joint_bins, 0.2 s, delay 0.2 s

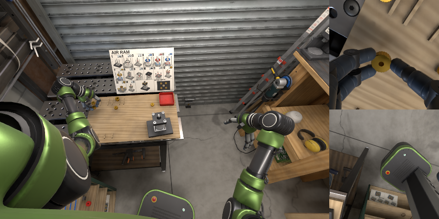R joints 8 5 120 31 -97 139, 500 -223 181, 0 0 -100, -71 -70 0, 126, tips 0 -75 146, 12 74 147, -12 74 147. L joints 50 30 67 41 -97 91, 495 608 79, 1 0 -100, 73 -68 0, 16, tips 0 16 145, 12 -18 147, -12 -17 146. Torso joints 816. Base. Camera 102 24 859, 53 16 -83, 29 -96 0

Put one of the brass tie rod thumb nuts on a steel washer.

128 128 128 128 128 128 255 128 128 128 128 128 128 128 128 128 111 113 162 126 125 154 1 128 128 128 128 128 128 128 128 128 128 128 128 128
